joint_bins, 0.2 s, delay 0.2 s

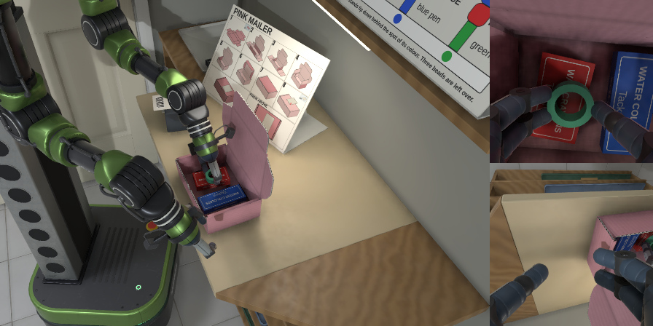R joints 36 -11 111 13 -64 -149, 437 -364 131, 30 43 -85, -55 81 22, 43, tips 0 -31 145, 12 29 146, -12 29 146. L joints -43 2 86 10 -48 153, 428 -96 43, 12 6 -99, 45 -89 0, 35, tips 0 27 145, 12 -27 146, -12 -25 146. Torso joints 707. Base. Camera 542 -976 961, -2 71 -70, 100 4 1

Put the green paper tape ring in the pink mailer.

128 128 128 128 128 128 87 128 128 128 128 128 128 128 128 128 128 128 128 128 128 128 42 128 131 129 128 125 129 128 126 128 128 128 128 128
